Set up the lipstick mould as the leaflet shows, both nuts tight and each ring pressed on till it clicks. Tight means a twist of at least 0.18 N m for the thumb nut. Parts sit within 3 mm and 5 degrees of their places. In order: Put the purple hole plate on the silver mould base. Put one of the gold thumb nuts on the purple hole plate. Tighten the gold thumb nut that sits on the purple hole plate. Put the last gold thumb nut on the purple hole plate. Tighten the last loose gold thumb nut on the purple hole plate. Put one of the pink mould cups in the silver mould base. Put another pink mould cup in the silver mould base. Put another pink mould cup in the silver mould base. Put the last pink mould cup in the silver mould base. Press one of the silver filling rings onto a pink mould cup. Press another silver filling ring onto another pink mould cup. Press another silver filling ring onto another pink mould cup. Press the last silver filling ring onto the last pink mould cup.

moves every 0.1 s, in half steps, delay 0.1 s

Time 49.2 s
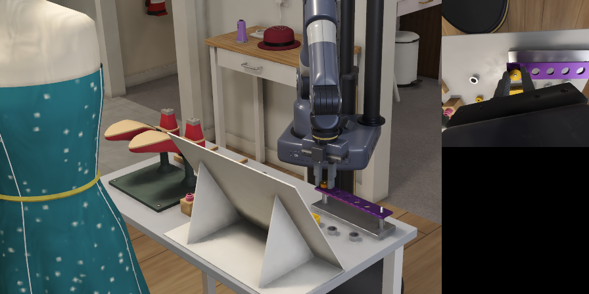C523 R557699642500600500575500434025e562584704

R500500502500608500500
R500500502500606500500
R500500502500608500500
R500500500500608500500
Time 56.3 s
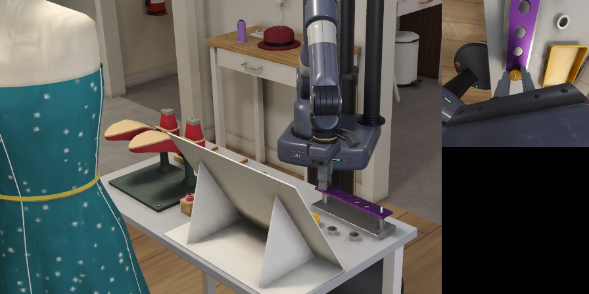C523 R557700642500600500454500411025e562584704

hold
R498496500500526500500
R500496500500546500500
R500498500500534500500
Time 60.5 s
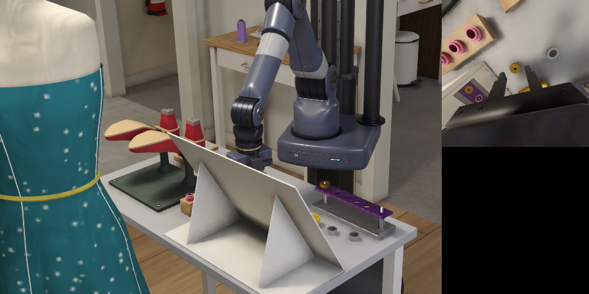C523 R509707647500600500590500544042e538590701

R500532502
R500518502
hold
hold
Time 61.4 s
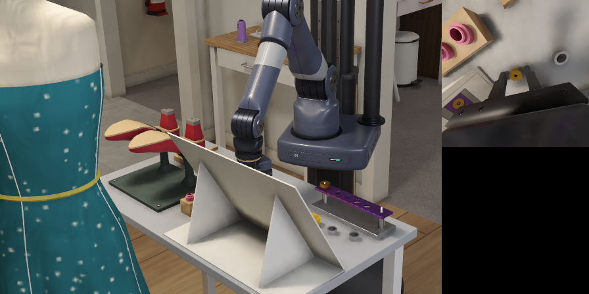C523 R509714647500600500590500544036e536594698

hold
hold
hold
R500486500
R500466500
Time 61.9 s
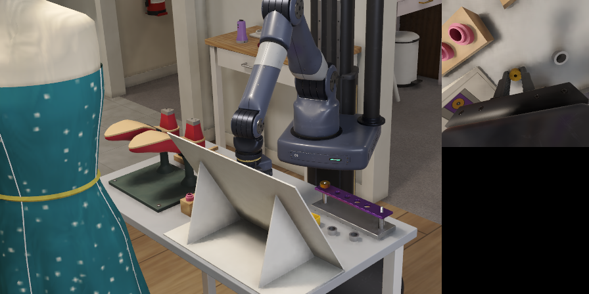C523 R509714647500600500590500544024e536594698

R500454500
R500452500
R500466502
R500484502
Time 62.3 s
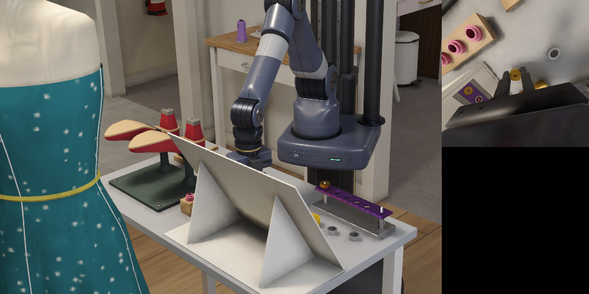C523 R509706647500600500590500544024e538590702

hold
hold
hold
R525494490500478500500
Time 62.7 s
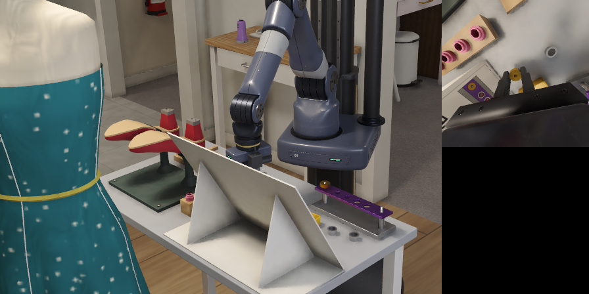C523 R509704647500600500590500544024e539589702

R554490477500452500500
R575484465500432500500
R588480459500418500500
R592476459498414500500
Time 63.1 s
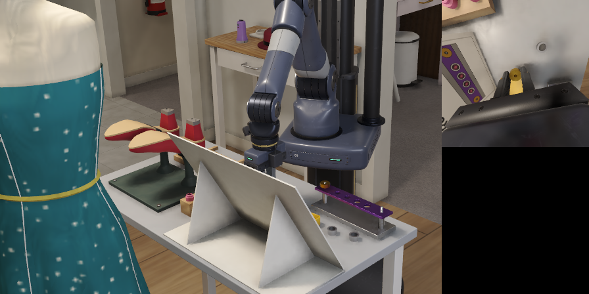C523 R521701640500600501565500576024e544588701

R593476461498414498500
R593476461500412498500
R591478463500412500500
R587482463500414500500
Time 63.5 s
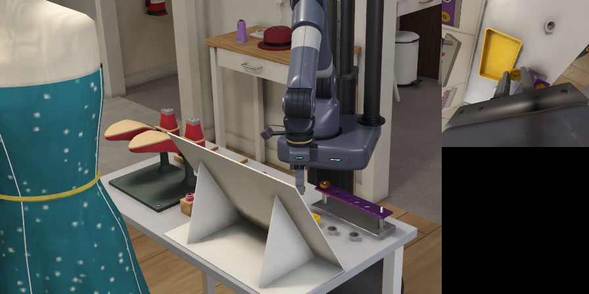C523 R542696631499600500503500600024e554588699

R589482461500412498500
R589478461500414498500
R590474459500414498500
R590472457500412500500
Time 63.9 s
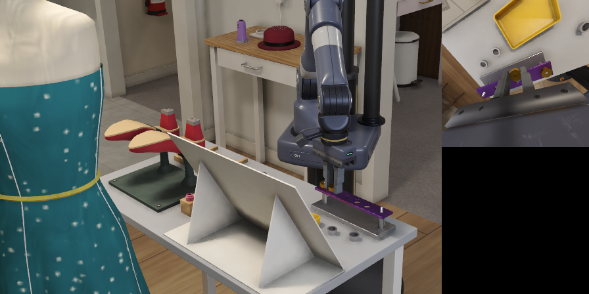C523 R562692622500600500441500580024e563590695

R588474455500412500500
R584484456498418498500
R577496460500426498500
R550514473500452498500
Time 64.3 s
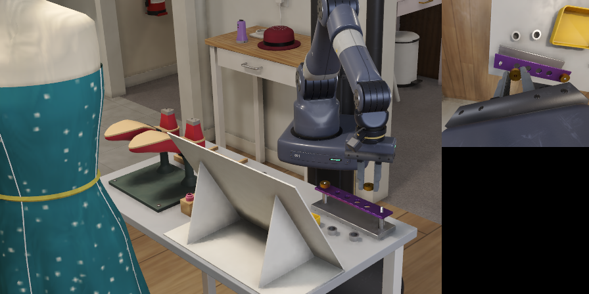C523 R581688612500600500404500528024e571594690

R521526488498480498500
R504520498498494498500
R500510502500498500500
R498504502
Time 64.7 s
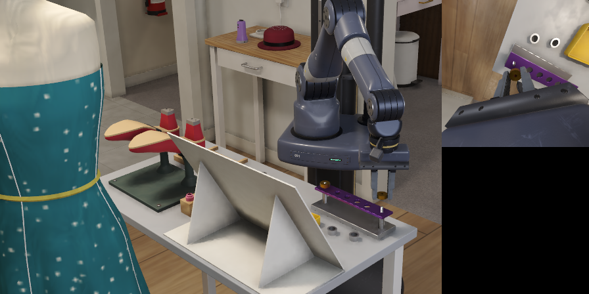C523 R586692609500600500401500512024e575599685

hold
hold
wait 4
R498496504
hold
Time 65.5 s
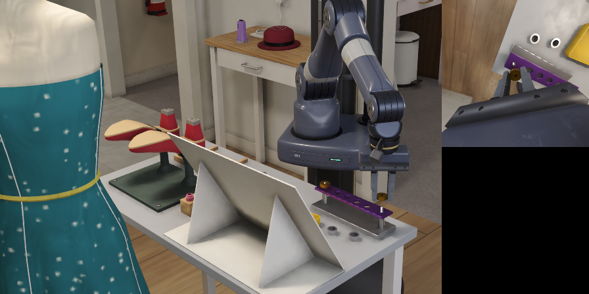C523 R586693609500600500401500512024e575599685

hold
R498498502
hold
R498500500
R497506492
R496512484
R497510488
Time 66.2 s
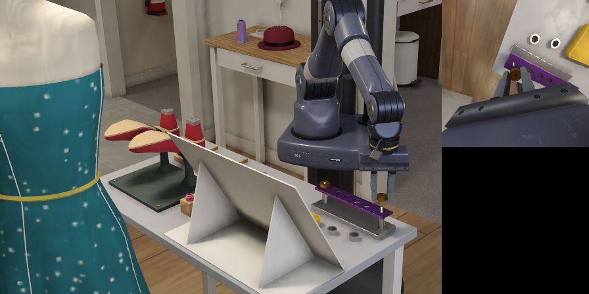C523 R586693608500600500401500512024e575600685

R498504496
R500504500
R500506502
R500506502
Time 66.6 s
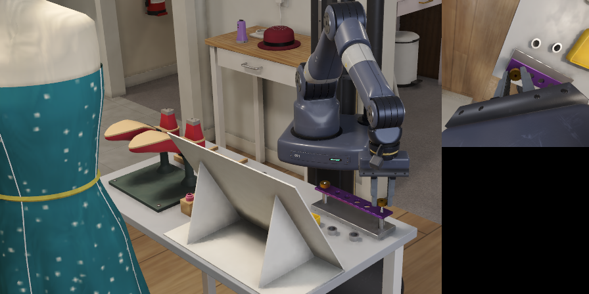C523 R586696606500600500401500512024e575602683

R498504502
R498502502
hold
hold
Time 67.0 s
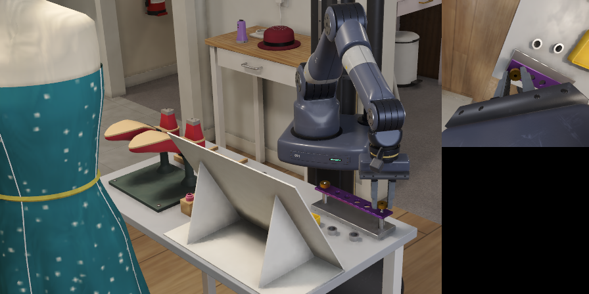C523 R586697606500600500401500512024e575602682

hold
R500502504
R500506504
R498508504
R496508504500504500500
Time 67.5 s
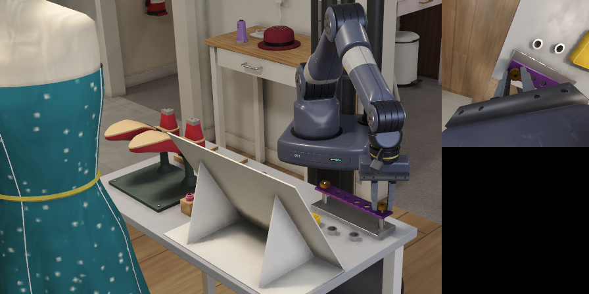C523 R586698606500600500401500512024e575603682

R496504504500528500500
R496504504500554500500
R496504504500580500500
R498504504500598500500
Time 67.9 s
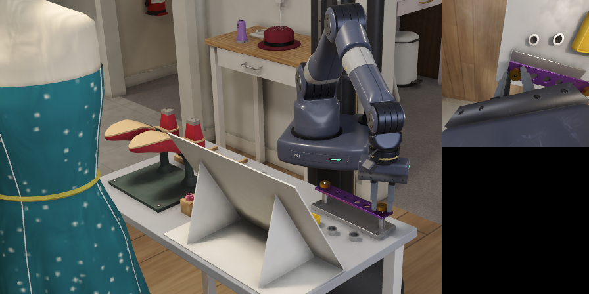C523 R586699606500600500408500539024e575603682

R498504504500606500500
R498504504500608500500
R498504504500608500500
R500504504500610500500
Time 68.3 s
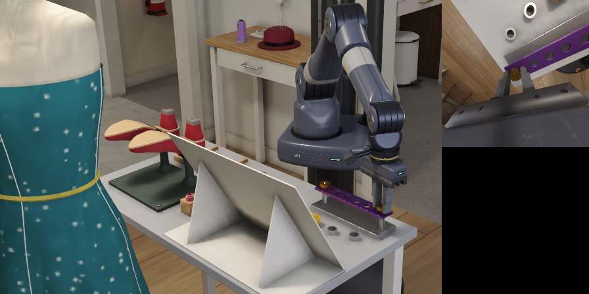C523 R586699606500600500464500593024e575603682

R500504502500606500500
R500504502500608500500
R498504500500608500500
R498504500500606500500
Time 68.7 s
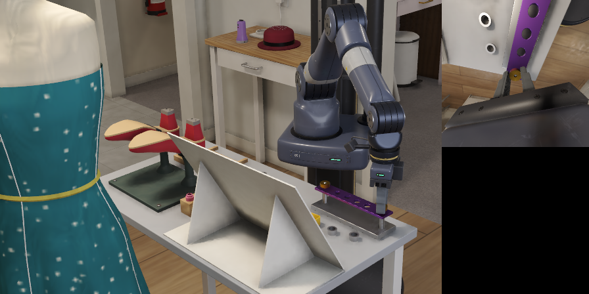C523 R586699606500600500543500590024e575603682

R498504500500606500500
R498504498500608500500
R498504498500606500500
R498504498498606500500
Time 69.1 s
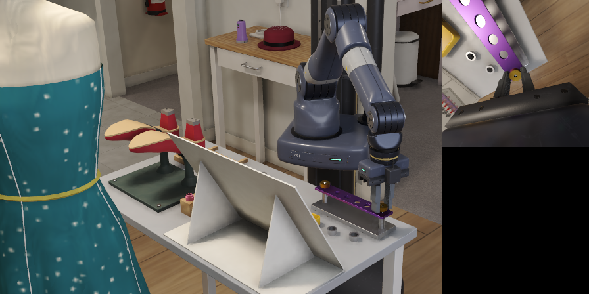C523 R586699607500600501595500532024e575603682

R496504498498610500500
R496504498500610500500
R496504500500606500500
R494502501498606500500
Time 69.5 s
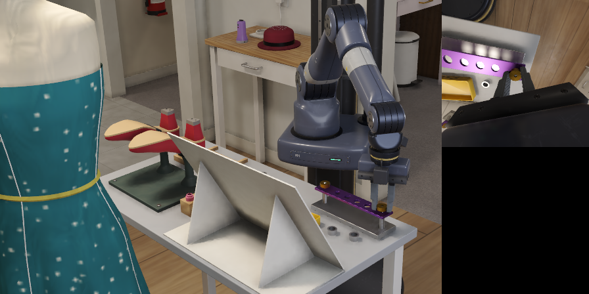C523 R586699607500600501588500453024e575603681

R494504501498608500500
R494504501500610500500
R494504501500608502500
R494504501500608502500
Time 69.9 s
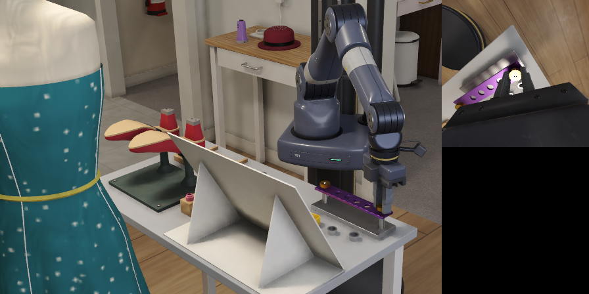C523 R586699606501600500527500404024e575603682

R494504503500610502500
R494504503500608502500
R494504503500606500500
R494504505500606500500
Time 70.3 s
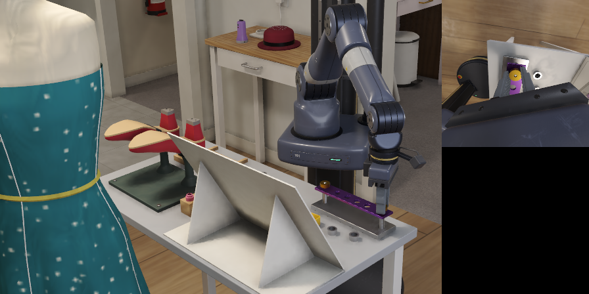C523 R586699606501600500448500414024e575603682

R494504505500590502500
R494504505502570502500
R494504505502540502500
hold
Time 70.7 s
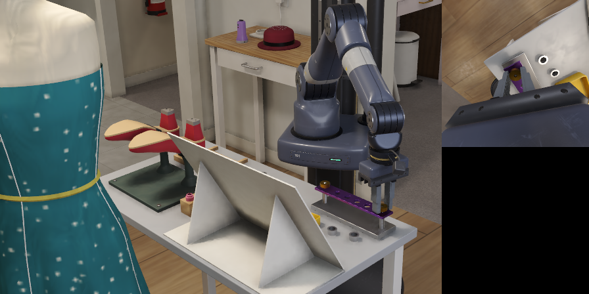C523 R586699606500600500409500458024e575603682

hold
R494504505500502500515
R494504505500500500509
hold
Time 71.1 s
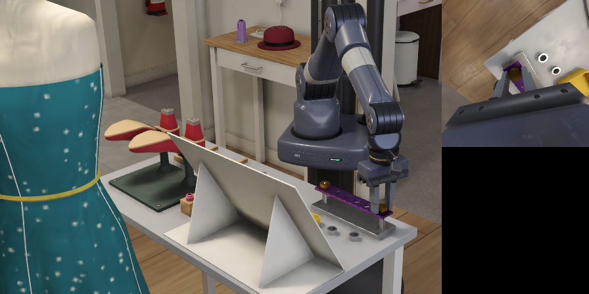C523 R585700607501600499408500461033e575603682

hold
R500496502500496502500
R500496502500474500500
R498496502500446500500
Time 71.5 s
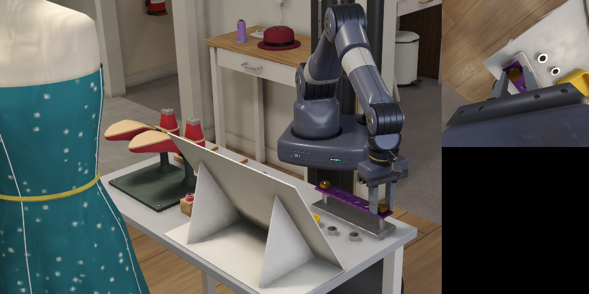C523 R585699607500600500410500457033e575603682

R498496502500420500500
R500494502500404500500
R500496502500398500500
R498496502500396500500
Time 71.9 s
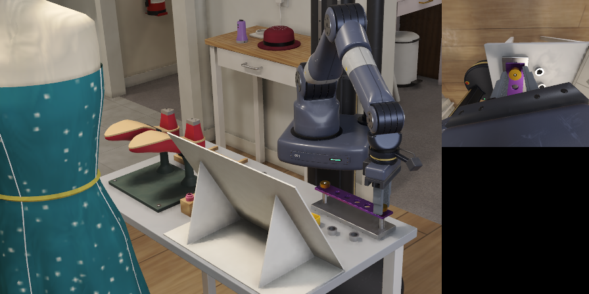C523 R585699607500600500453500412033e575603682

R498496502500394500500
R498496500500394500500
R500498500500396500500
R500498502500396500500
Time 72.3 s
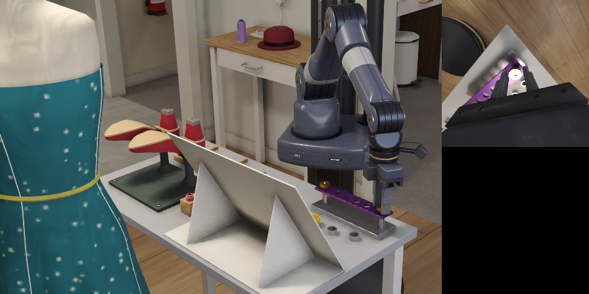C523 R585699606500600500531500405033e575603682

R498498502500392498500
R496498502500394498500
R496498502500394500500
R498498504500394500500
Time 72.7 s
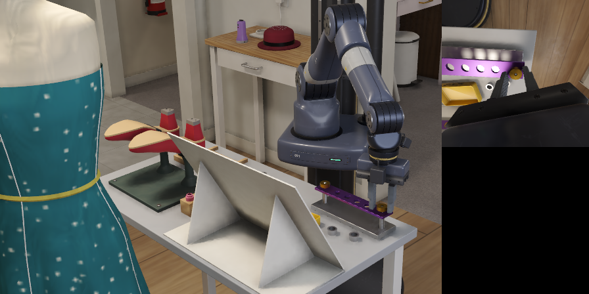C523 R585699606500600500590500457033e575603682

R498498504500394500500
R498498502500396500500
R500498502500392500500
R500498502500392500500
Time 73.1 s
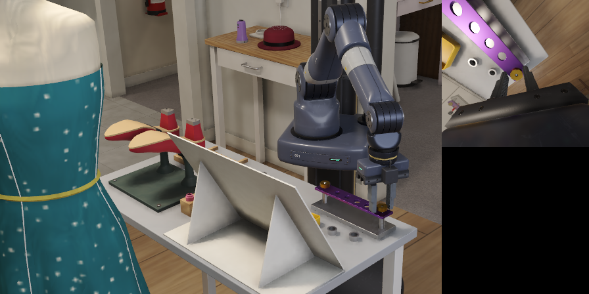C523 R585699606500600500593500536033e575603682

R498498502500394500500
R498498502500394500500
R500498502500392500500
R500498502498394500500
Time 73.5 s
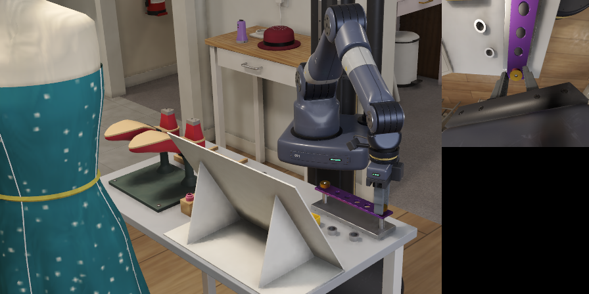C523 R585699606500600501538500592033e575603682

R498498502498392500500
R498498502500392500500
R498498502500394500500
R498498502500396500500
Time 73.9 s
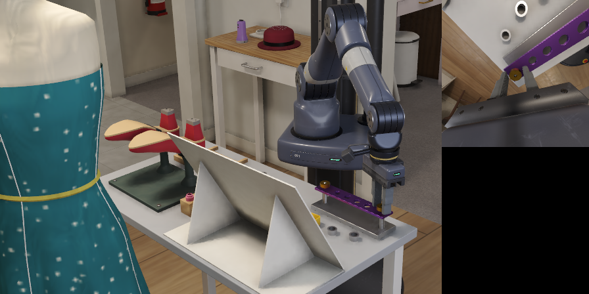C523 R585699606500600500459500591033e575603682

R500498502500394500500
R500498502500398500500
R498498502500412500500
R498498500500430500500
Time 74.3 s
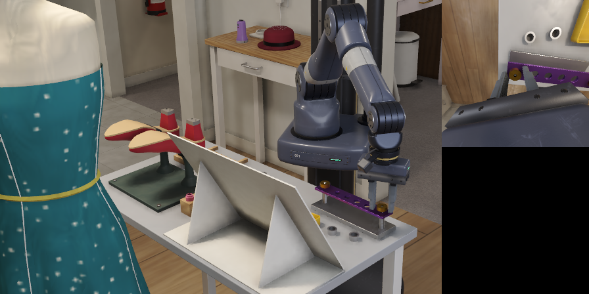C523 R586699606500600500407500536033e575603682

R498498500500462498500
hold
hold
hold
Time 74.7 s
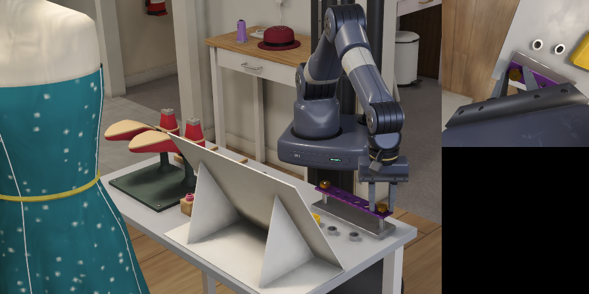C523 R585699606500600500401500512033e575603682

R500498502500500500487
hold
hold
hold
R496498504500514500500
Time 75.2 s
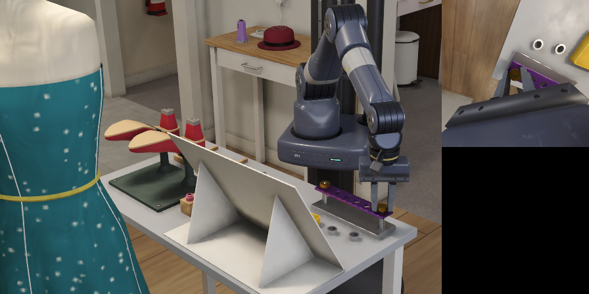C523 R586699606500600500401500512025e575603681

R496498504500540500494
R498498504500568500500
R498498502500592502500
R498498502500604502500
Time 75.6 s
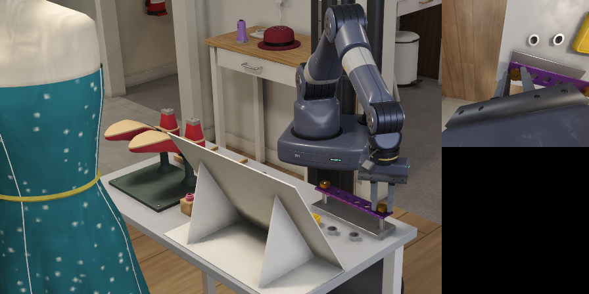C523 R586699606500600500408500540025e575603682

R498498502500606500500
R498498502500604500500
R500498502500606500500
R500498502500608500500
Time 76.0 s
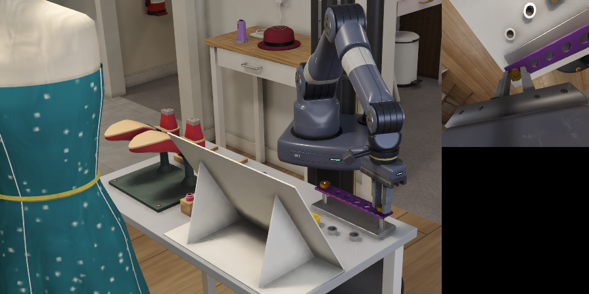C523 R585699606500600500464500593025e575603682

R500498502500606500500
R500498502500608500500
R500498500500606500500
R500498500500608500500
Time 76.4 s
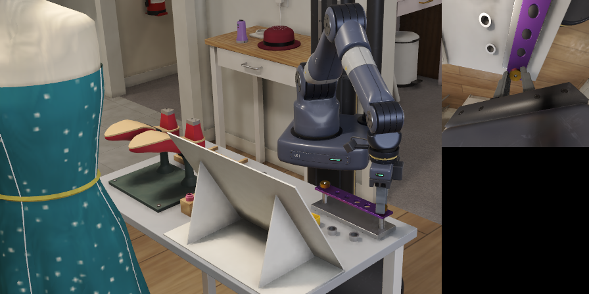C523 R585699606500600500543500590025e575603682

R498498500500608500500
R498498498500606500500
R498498498498608500500
R498498498498608500500
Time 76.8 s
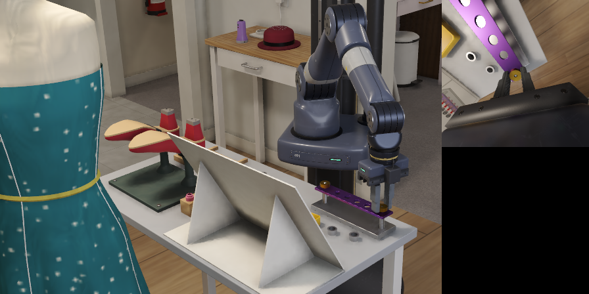C523 R586699607500600501595500531025e575603682

R498498498498606500500
R496498498498604500500
R496498498500606500500
R496498498500606502500
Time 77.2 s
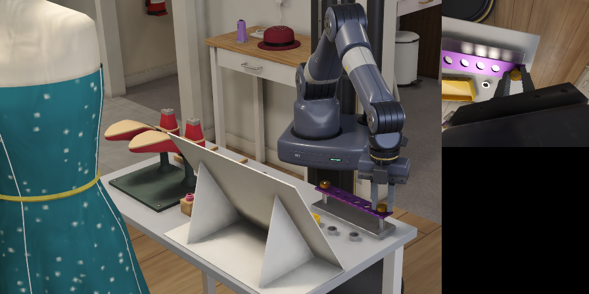C523 R586699607500600500588500452025e575603682

R496500500498606502500
R496500500498608502500
R494500501500606500500
R494500501500604500500
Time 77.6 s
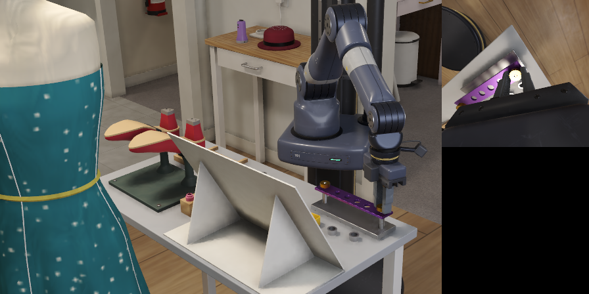C523 R586699606500600500525500403025e575603682

R494500501500606502500
R494500501500608502500
R494500503500608502500
R494500503500598502500
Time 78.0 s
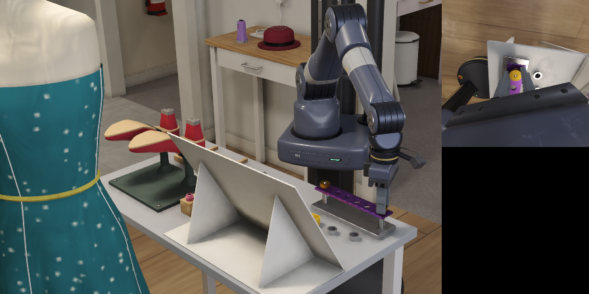C523 R586699606501600500448500414025e575603682

R494500503500578502500
R496500502500552500500
R496500504500524500500
hold
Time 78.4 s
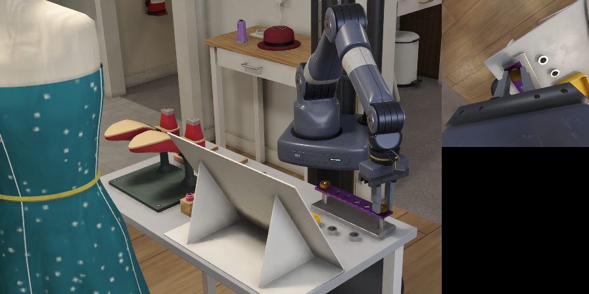C523 R586699606501600499409500459025e575603682

hold
R496500504502498502514
R496500504502498502509
R496500504500500500500
